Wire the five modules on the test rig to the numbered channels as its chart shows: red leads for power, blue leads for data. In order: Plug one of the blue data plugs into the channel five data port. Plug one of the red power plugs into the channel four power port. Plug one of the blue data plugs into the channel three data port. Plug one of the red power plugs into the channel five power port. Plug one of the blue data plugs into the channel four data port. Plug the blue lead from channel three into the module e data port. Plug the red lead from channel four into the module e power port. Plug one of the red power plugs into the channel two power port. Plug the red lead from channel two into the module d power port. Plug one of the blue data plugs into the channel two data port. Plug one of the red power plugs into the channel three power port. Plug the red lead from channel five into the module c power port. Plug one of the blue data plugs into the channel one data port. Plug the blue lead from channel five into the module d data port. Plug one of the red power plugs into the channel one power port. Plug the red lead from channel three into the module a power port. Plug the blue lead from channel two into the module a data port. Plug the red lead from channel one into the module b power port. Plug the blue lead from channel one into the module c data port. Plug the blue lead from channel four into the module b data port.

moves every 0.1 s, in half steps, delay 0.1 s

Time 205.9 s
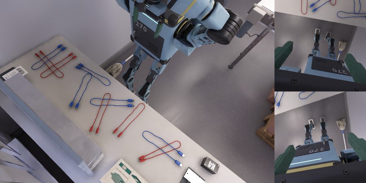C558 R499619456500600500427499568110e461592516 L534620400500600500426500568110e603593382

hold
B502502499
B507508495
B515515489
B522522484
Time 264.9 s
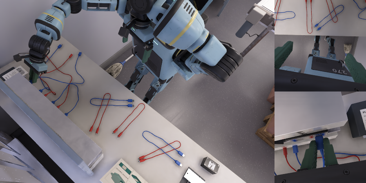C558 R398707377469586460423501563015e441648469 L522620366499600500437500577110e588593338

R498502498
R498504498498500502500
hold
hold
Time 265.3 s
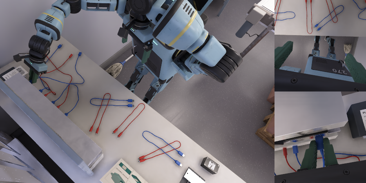C558 R398707377468586460423501563015e441648470 L522620366499600500437500577110e588593338

hold
hold
R498504498
R500504500498500502512
hold
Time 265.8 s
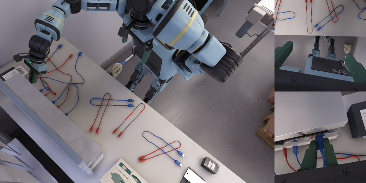C558 R398707377467585459423501563016e441648470 L522620366499600500437500577110e588593338

R500502500500500500500
hold
R502496502
R509486511
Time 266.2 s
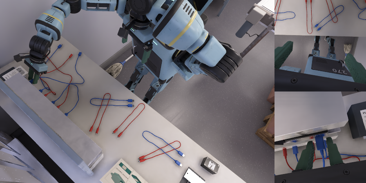C558 R398707377467585459423501563027e441648471 L522620366499600500437500577110e588593338

R514474523500502500500
R516466546500512500500
R513472568500524498500
R497498586500542498500
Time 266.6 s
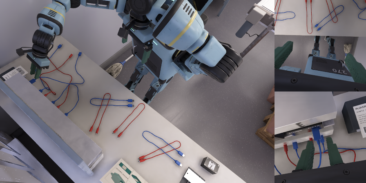C558 R401701386464585462429501570027e440642480 L522620366499600500437500577110e588593338

R480526600502558498500
R470542603502566498500
R468544603500568498500
R470546603500570498500
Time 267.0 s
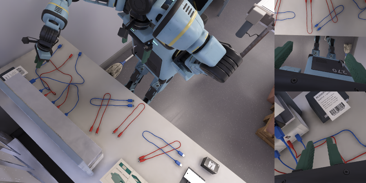C558 R396708408452586482467501594027e439643490 L522620366499600500437500577110e588593338

R469544605500570500500e500508524
R470544603500568500500
R470544603500568498500
R470546603500568498500
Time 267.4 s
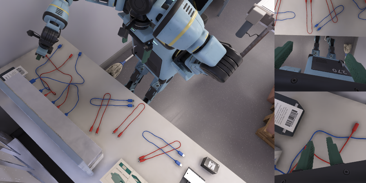C558 R389718431450586508518501598027e439647495 L522620366499600500437500577110e588593338

R470544601500568498500
R475550590500564498500
R481554570500556498500
R490550539500540500500
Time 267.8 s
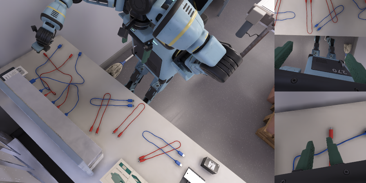C558 R384728450460587530561501579027e438653496 L522620366499600500437500577110e588593338

R497540512500522500500
R500524500500510500500
R500508498
hold
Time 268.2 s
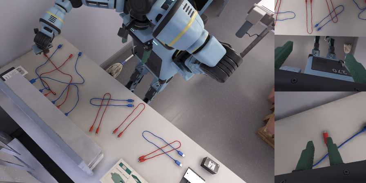C558 R383734451464587534570501572027e438656493 L522620366499600500437500577110e588593338

hold
R499516506498500498497
R501532514495500493500
R500544516495500493500
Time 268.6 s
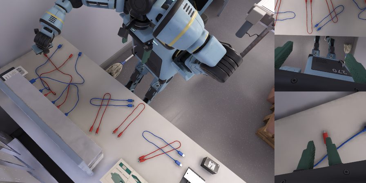C558 R383737453466588533570500572024e438658494 L522620366499600500437500577110e588593338

R499546514494500495500
R501542506
R502532502
R500516498
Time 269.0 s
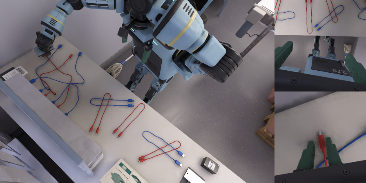C558 R383746454468590531570501572024e439662494 L522620366499600500437500577110e588593338

hold
R500500500
R500500502500500500476
hold
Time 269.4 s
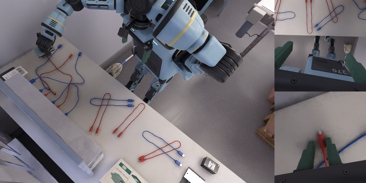C558 R383746454468590531570501572020e439662494 L522620366499600500437500577110e588593338

R500500500
hold
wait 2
R500480500500498500500
R500456500500494500500
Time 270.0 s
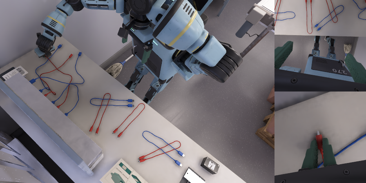C558 R383746454468590531570501572012e438661495 L522620366499600500437500577110e588593338

R500430496500490500500e500458522
R505418488502484500500
R516416465502470502500
R528426441504456502500
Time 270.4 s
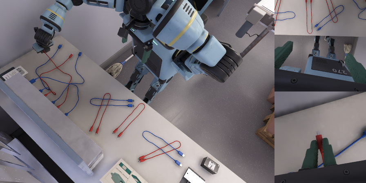C558 R384731452464589527562501579012e439652500 L522620366499600500437500577110e588593338

R538436417502446502500
R544444402502440502500
R546450398502438502500
R546452398502438502500e501472474
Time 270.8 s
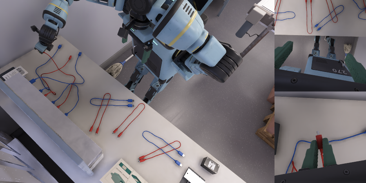C558 R392717434454588511525500597012e439647497 L522620366500600500437500577110e588593338

R547450396500436502500e501472470
R546452398500438500500e503476472
R546450398500438500500e503478470
R546450400500438502500e503480466
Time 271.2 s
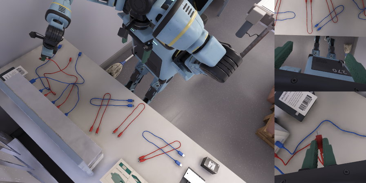C558 R403707412453588490478500598012e439641491 L522620366499600500437500577110e588593338

R546452400498438502500e504482464
R546452398498438502500
R546470402498446502500
R539494411498458502500
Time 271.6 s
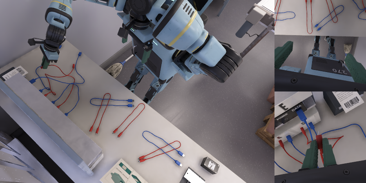C558 R413697390461587469437500578012e440638481 L522620366500600500437500577110e588593338

R511532433500474500500
R485560452500488500500
R473558467498492500500
R476540476498492500500
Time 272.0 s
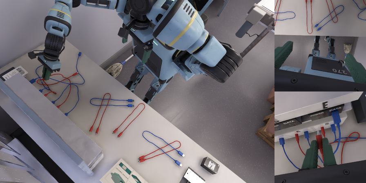C558 R414705377467587462424500566012e441645472 L522620366499600500437500577110e588593338

R487518489500494502500
hold
R500500502500500500500
hold
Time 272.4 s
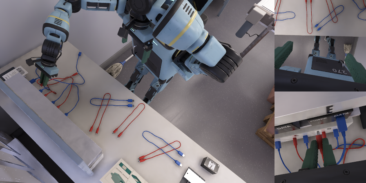C558 R412708374468586461422500563012e441646470 L522620366499600500437500577110e588593338

hold
hold
hold
R498500500
R494498497502500498500
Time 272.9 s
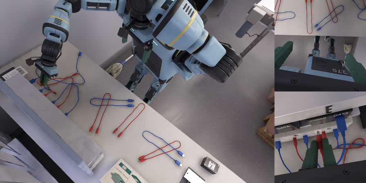C558 R411708375469587461422500563012e441646470 L522620366499600500437500577110e588593338

R490498495
R490498495502500498500
R490498497502500498500
R492498497502500498500
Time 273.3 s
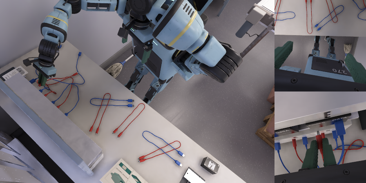C558 R409708374470588462422500563012e442647468 L522620366499600500437500577110e588593338

R492498495
R493500491
R493500491
R493500491
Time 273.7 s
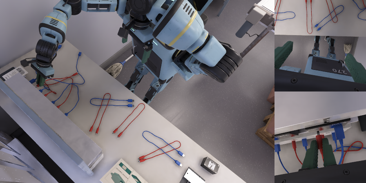C558 R407708372470588463422500563012e442647466 L522620366499600500437500577110e588593338

R493498491
R491500487
R489500487
R487500485
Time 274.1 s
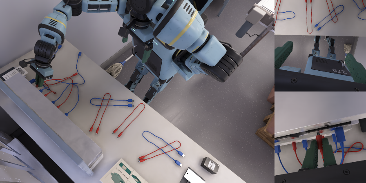C558 R407707371471589464422500563012e443648464 L522620366499600500437500577110e588593338

R486500482
R484500480
R486500480
R498502498498500502500
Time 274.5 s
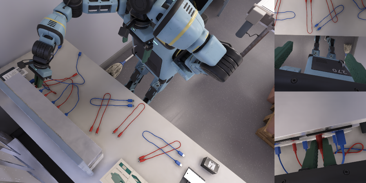C558 R406707371472589465422500563012e444648462 L522620367499600500437500577110e588593338

hold
hold
hold
hold
